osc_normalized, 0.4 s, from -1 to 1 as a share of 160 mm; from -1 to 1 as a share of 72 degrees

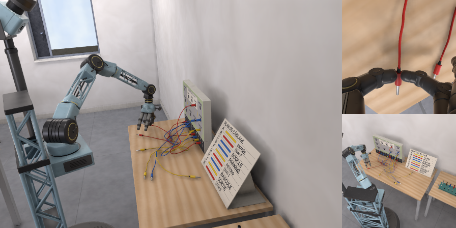R 714 337 40, -13 -9 -99, -81 -56 16, 5, tips 0 -16 157, 30 109 169, 0 13 159, -30 108 169. Base. Camera -82 -1439 888, 45 81 -37, 86 -51 -7

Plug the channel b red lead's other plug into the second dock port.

[-0.002, 0.000, 0.034, 0.000, 0.000, 0.000, 1.00, 0.000, 0.009, -0.004, 0.000, -0.043, 0.026, 0.000, -0.012, -0.009, 0.000, -0.042, 0.021, 0.000, 0.000, 0.000]
